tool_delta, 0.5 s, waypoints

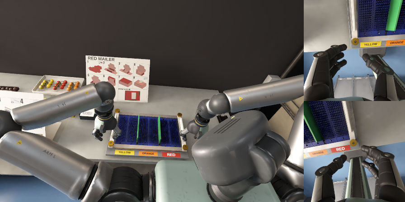R 267 673 465, 0 100 6, 99 0 -10, 51, tips 0 -29 145, 23 25 146, 0 40 147, -23 26 146. L -133 676 461, 0 100 5, 99 1 -14, 47, tips 0 30 145, 23 -27 146, 0 -34 147, -23 -27 146. Base. Camera 806, 7 68 73, 99 -11 0

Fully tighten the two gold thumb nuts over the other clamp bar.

R484515456500494500516t500489501i500513501m500504499r500512501 L481491458499493500515t500509500i500489501m500494500r500489501 B500500500
